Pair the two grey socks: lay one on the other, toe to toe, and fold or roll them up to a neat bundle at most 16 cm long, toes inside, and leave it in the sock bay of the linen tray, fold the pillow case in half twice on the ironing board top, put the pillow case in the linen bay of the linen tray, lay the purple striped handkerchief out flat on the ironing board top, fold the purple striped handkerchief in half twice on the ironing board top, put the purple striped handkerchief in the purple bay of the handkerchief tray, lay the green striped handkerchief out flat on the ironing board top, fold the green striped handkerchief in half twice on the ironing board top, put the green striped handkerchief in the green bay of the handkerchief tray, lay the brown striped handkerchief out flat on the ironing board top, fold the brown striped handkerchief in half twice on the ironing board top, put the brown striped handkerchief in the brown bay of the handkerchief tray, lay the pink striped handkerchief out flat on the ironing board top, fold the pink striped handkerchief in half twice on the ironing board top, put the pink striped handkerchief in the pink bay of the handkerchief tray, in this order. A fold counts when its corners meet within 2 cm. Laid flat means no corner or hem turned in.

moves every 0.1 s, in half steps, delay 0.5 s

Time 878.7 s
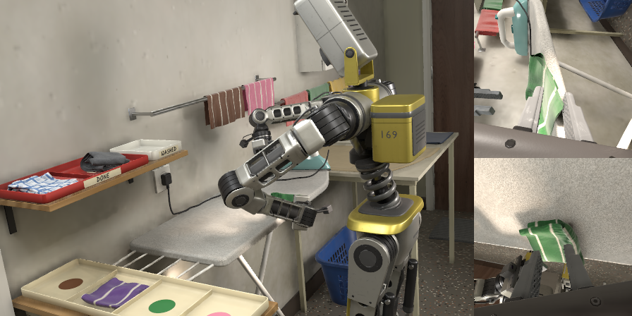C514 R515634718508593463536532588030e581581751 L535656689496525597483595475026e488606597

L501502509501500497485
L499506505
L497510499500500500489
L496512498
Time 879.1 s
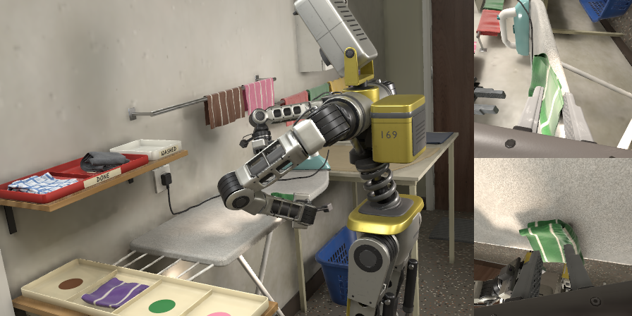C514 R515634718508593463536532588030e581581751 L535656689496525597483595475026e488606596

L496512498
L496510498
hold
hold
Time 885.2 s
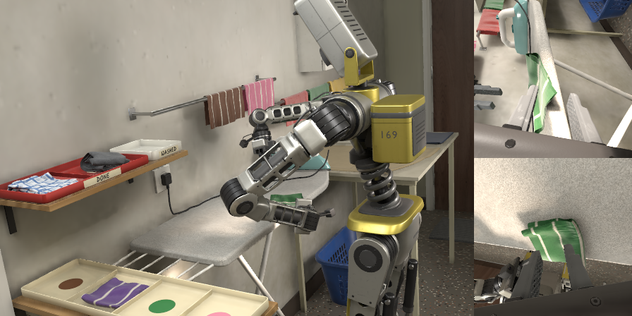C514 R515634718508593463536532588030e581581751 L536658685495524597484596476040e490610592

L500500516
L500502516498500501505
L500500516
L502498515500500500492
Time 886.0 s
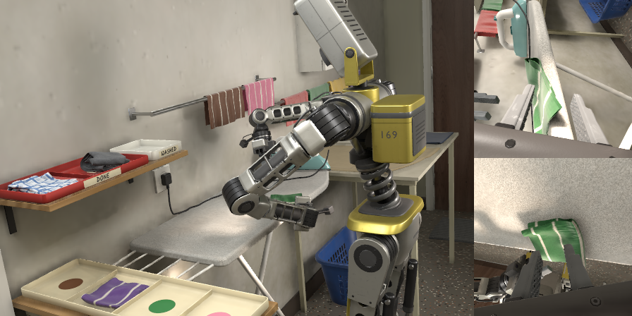C514 R515634718508593463536532588030e581581751 L536659692496524597483595475049e491610598

L499488498
L500492496
hold
hold
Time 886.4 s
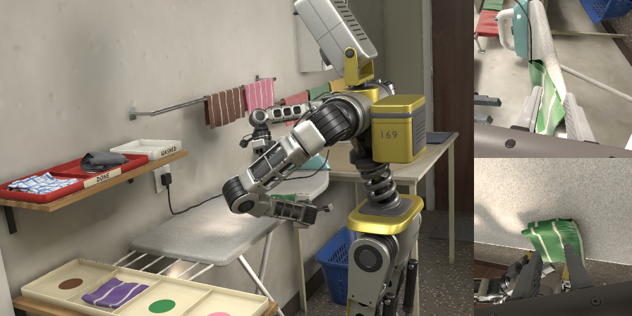C514 R515634718508593463536532588030e581581751 L536657694496524597483595475030e490610599

hold
L499502498500500500491
L498504497501500497486
L500508496
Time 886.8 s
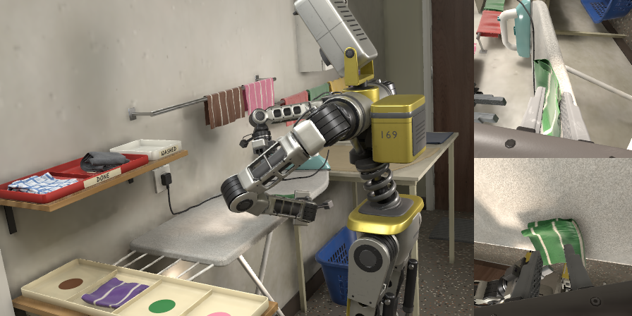C514 R515634718508593463536532588030e581581751 L536655694496524597483595475022e490609598

L501508497500500500495
L501508497
L499506498
hold
L499502498
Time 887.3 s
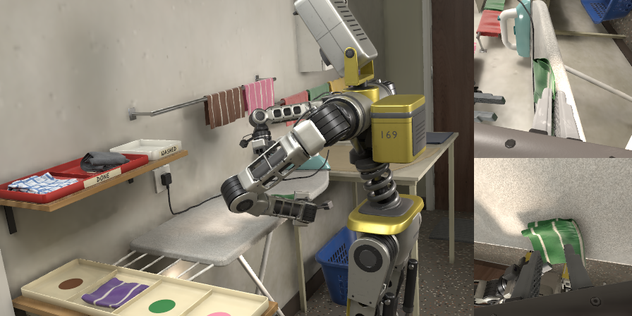C514 R515634718508593463536532588030e581581751 L536656693496524597485596476005e490609597

hold
hold
hold
hold
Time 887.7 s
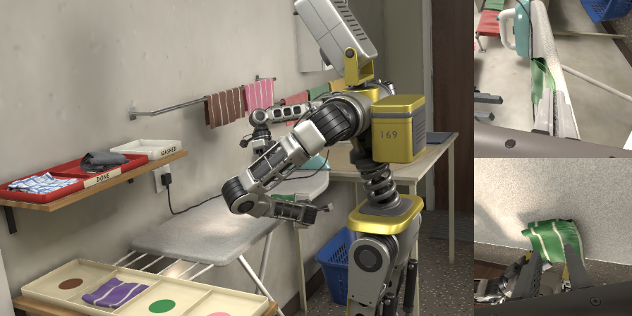C514 R515634718508593463536532588030e581581751 L536657693496524597484596476003e490610597

hold
E502500
E518501
E547502
E581503
E607504
E619505
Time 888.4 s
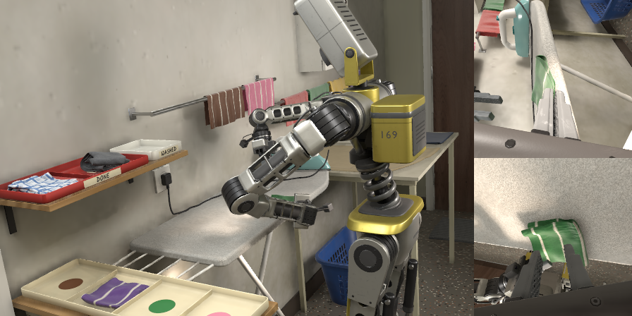C514 R515634718508593463536532588030e581581751 L536657693496524597484596476003e490610597

E613505
E590504
E555502
hold
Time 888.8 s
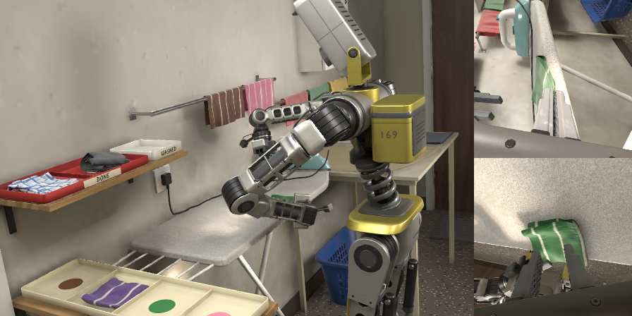C514 R515634718508593463536532588030e581581751 L536657693496524597484596476003e490610597

hold
hold
hold
hold
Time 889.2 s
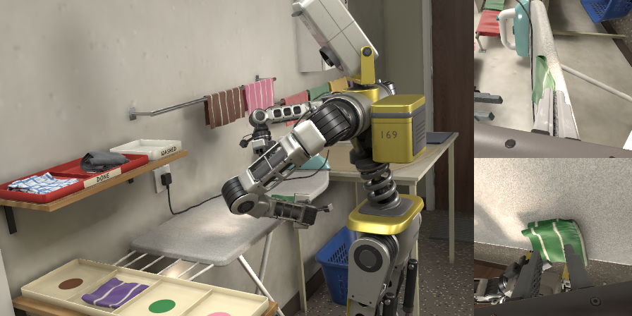C514 R515634718508593463536532588030e581581751 L536657693496524597484596476003e490610597

hold
R500498508500508498500 L497484505498498500500e492486508
R500496516503516497500 L493464513497498497500
R502494525505526497500 L487446520497498497500
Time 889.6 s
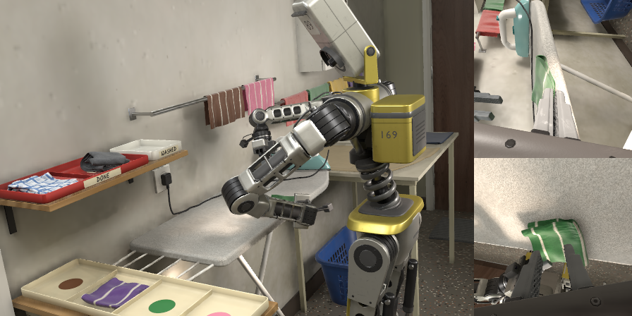C514 R515634718508593463536532588030e581581751 L536657693496524597484596476003e490610597

R504492528507532495500 L480434526495498497500
R504490528508536494500 L476430532493496494500e474444525
R502490529508536494500 L474434535492494492500
R502492529507534495500 L469436538492494492500
R502492529507534495500 L465436537491492494500
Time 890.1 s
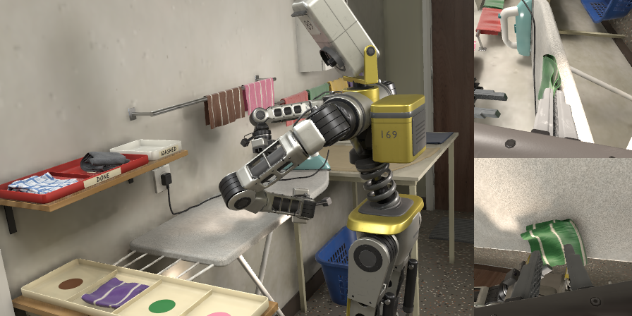C514 R515633721505593464547530583030e583580752 L534650695495526596486595473003e488605599

R502492527506534493500 L466436533489490493500e483428529
R502492527506534493500 L465438527490490491500
R502494525507534495500 L461436520490486491500
R503494523507532495500 L458432511490484491500
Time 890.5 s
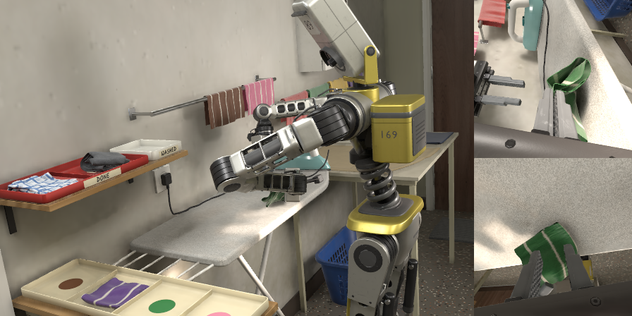C514 R516631727500595469569523569030e587578754 L528635703493532594492594467003e482593604

R503494523505532495500 L459440501488482489500e494426501
R503496523508532494500e507488504 L459452493490482491500
R505496524508534494500 L458464484493482494500
R505494522507536495500 L459478474497484497500
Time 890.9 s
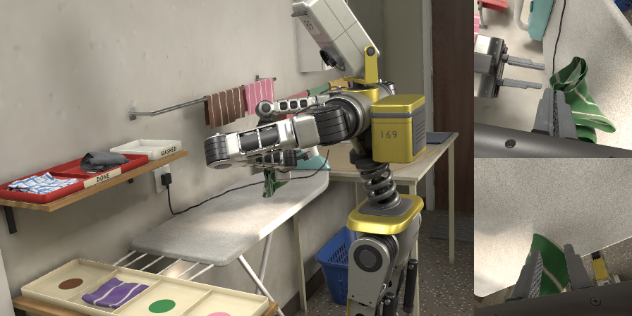C514 R516629733497596474585516549030e590576755 L520621709487540591500592460003e479578609

R506496520507534495500 L458486462498484500500
R503496521508534494500 L454486450496484499500
R503496521506534493500 L452488442496484499500
R504494519505534495500 L450492439498484500500e496486436
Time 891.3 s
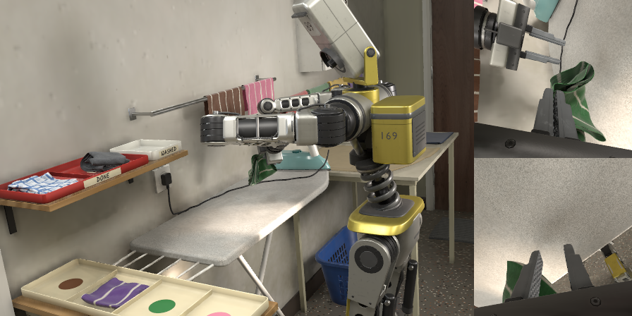C514 R517628739495598480596510527030e592574756 L511609707478547585512588454003e478564607

R504494519507534495500 L449492437498484498500
R504496519508534494500 L449492435497484497500
R502498517508532494500 L450494433496486499500
R502498517507530495500 L451494435498486500500
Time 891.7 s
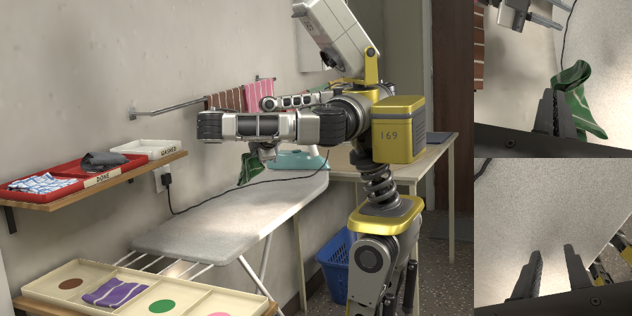C514 R518627743495599486600505501030e593573756 L501606697469549581518587454003e477561596

R504500517507526504500 L453496436498486500500e517494428
R505500522512522511500 L454496434498484500500
R507500524514520520500 L452496432496484499500
R507500524517516526503 L451498429496486499500
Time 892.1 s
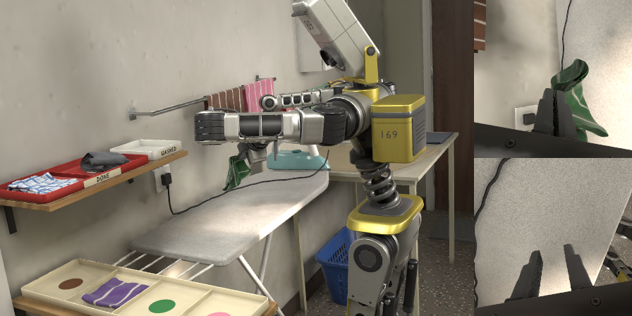C514 R519626747496600493597502475030e593572756 L489605682460551576524586455003e478559579

R507498524518514527500 L453500430498486498500
R505498524518514527495 L456502430498486498500
R503496523516512528500 L458502431498488500500
R503496523518510529500 L462502432498488498500
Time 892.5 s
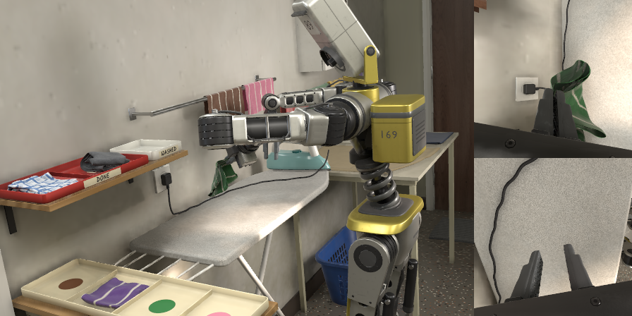C514 R520626752488599503590512458030e598572758 L479604667452553570530585456003e483559562

R502496525520506529500 L462504432498486498500
R502498525520502531500 L462504434498486500500
R500498525518500531500 L464500434498488500500
R499496522518500529503 L464496432498488498500
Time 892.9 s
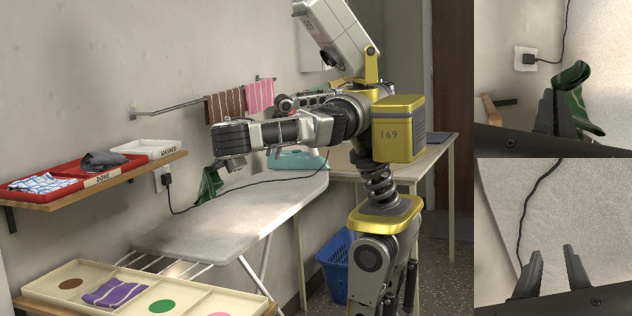C514 R521625757468593518580537452028e610573759 L469604652446554564535584459003e492562545

R495494523520500529500 L463496430498486498500
R493494523520500531500 L463498428498486498500
R491494521520500531500 L468500427498488498500e552524469
R490492518520500531503e515508495 L469500427498488500500
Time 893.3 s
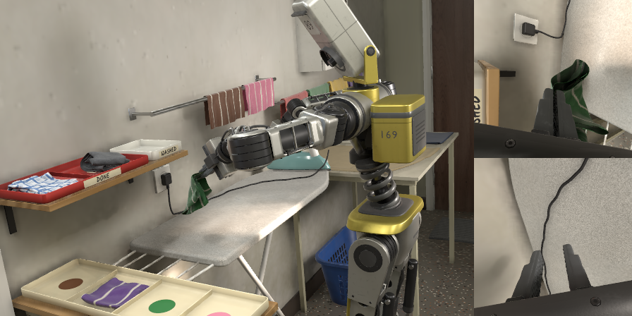C514 R521625763449580532567561457028e620574758 L461604637441555558540583461003e503566534

R489492514520500531503 L471502428498486500500e548522478
R487492511520500531495 L471502430498486498500
R486492509520500529500 L471502428498488498500
R486482509520502531500e495518497 L472500424497488497500e542514487
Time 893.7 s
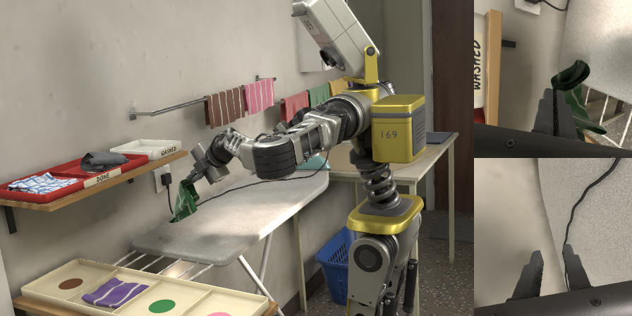C514 R520623768432560543551580468028e627577757 L453604621436557552545582465003e515571525

R488482509520500531500 L475500422498488498500
R485482511521500532500 L476500425498488498500
R485482511520500531500 L478502425498488498500
R486478509520500531500 L478500425498490498500e528508494
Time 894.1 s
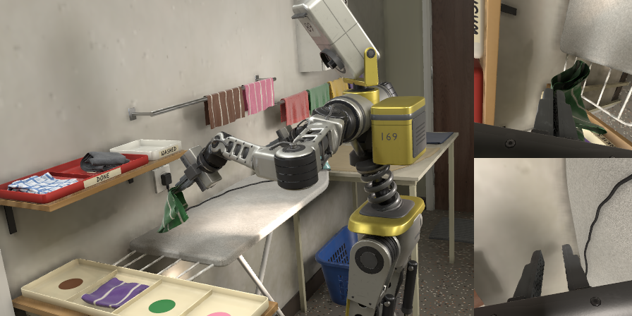C514 R517622770421536550530593481026e628581756 L447604605432558545549581468003e526574521

R486474509520500531500 L478500425498490498500
R483474511520500531500 L480502428498488498500
R481472512520500531500 L482506426498488498500e523506497
R481470510520500531500 L485508423498490498500
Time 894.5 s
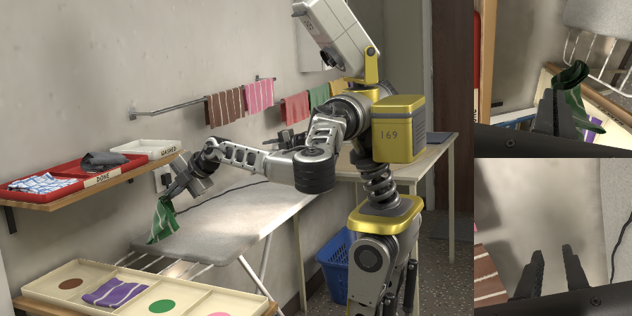C514 R514618773416509553507600495026e626586755 L441604588430560538553580472003e534576519

R481466512520500529500 L488506417498490498500
R480464514520500529500 L491504416498488498500e521506499
R476454517520502531500 L490504418498488498500
R470448516518502531500 L489504422498488498500
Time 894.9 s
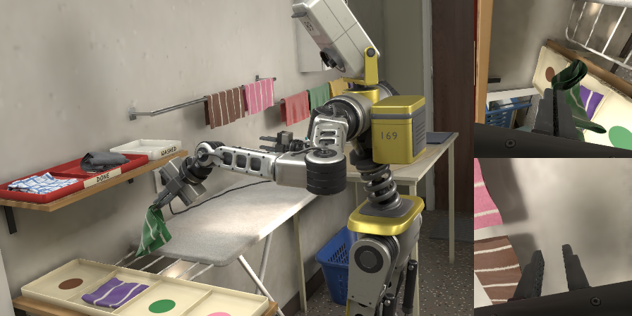C514 R510612775417481552483598510026e621593754 L437605571428562531557579475003e539578518

R474454515515500524500 L492504439498490498500
R483466512511500515500 L495502460500494498500
R492482506505500507500 L498498481
hold
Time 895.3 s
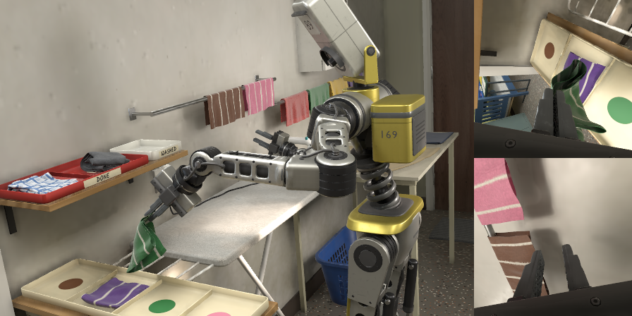C514 R505604778425454548461589524026e612598752 L434606553427563525560577479003e543578518

L500500500
hold
hold
hold
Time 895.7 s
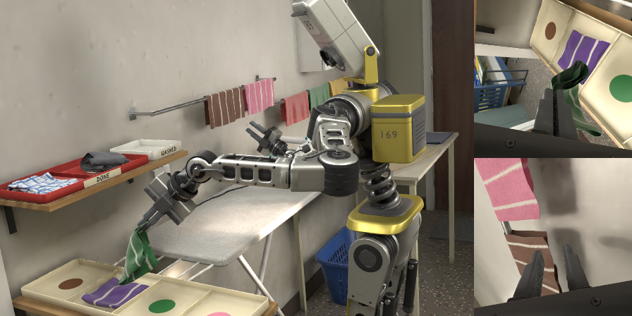C514 R501596781432441543450581531026e605600751 L433606543426564521562577482003e544578518

hold
hold
hold
hold
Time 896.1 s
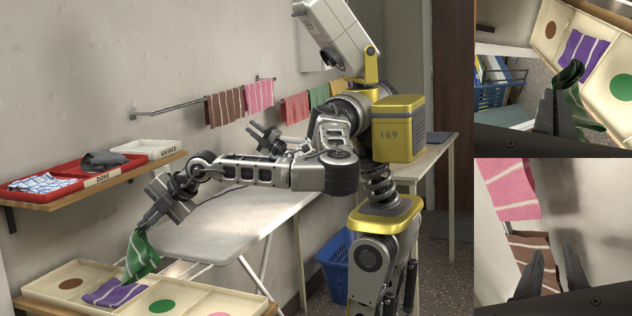C514 R501596781432441543450581531026e605600751 L433606543426564521562577482003e544578518

hold
hold
hold
hold
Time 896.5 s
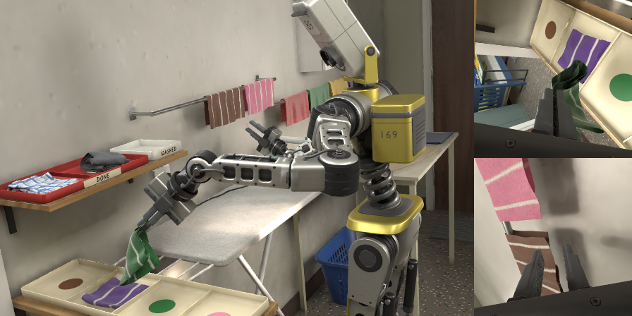C514 R501596781432441543450581531026e605600751 L433606543426564521562577482003e544578518

hold
hold
hold
hold
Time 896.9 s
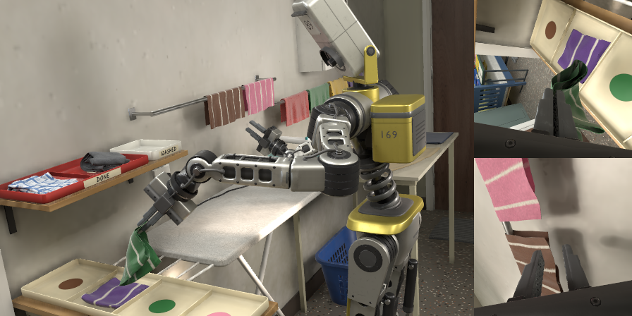C514 R501596781432441543450581531026e605600751 L433606543426564521562577482003e544578518

L498506500500504498500
L497512497503508495500
L497518497506510493500
L495520497506514491500
L495522495507514489500
L493522494507514489500
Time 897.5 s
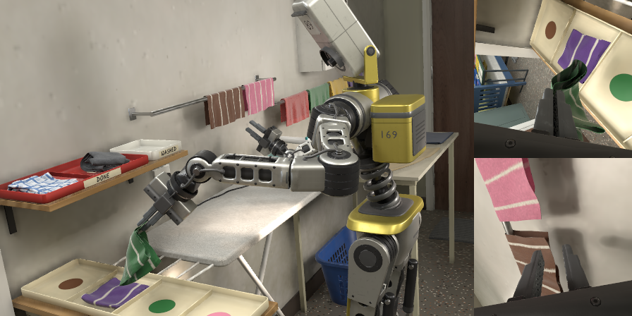C514 R501596781432441543450581531026e605600751 L433606543427564522562576482003e544578518

L493524494506514491500
L495522495506514491500
L497518497504512493500
L498510500503508495500
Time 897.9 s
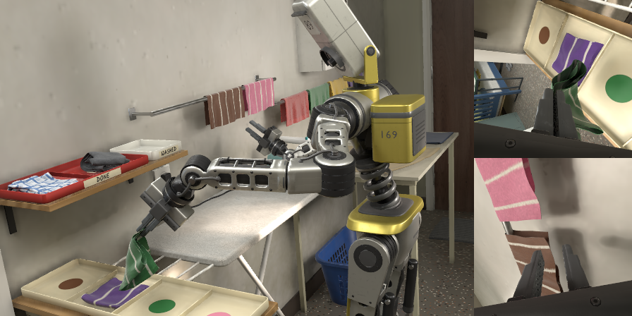C514 R501596781432441543450581531026e605600751 L432610542433568531564574479003e540578518

hold
L500502500
hold
hold
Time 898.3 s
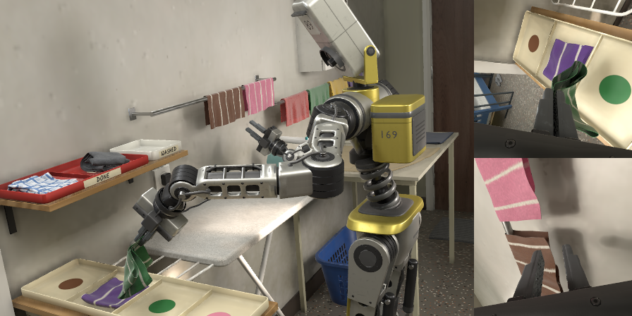C514 R501596781432441543450581531026e605600751 L431615541442570541567570475003e535579519

hold
hold
hold
hold
